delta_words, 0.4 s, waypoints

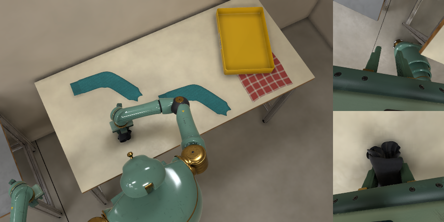R -166 1859 624, -2 100 0, 93 2 37, 39. L -527 1715 240, 0 100 0, 79 0 62, 33. Base. Camera 2679, 3 93 37, 100 -3 0

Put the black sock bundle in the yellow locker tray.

R right 2 up 15 away 1 tipright 1 close 2 L away 1 B500500500
